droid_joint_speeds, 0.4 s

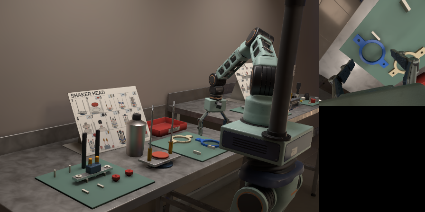R joints 61 66 29 75 -37 48 -171, 459 -414 59, 0 0 -100, 52 86 0, 124. Torso joints 443. Base. Camera -506 1276 619, 60 -77 -22, -78 -63 7

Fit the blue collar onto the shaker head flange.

[0.04, 0.19, 0.09, -0.07, -0.21, -0.04, 0.12, 0.10, -0.003, 0.000, 0.000, 0.000]
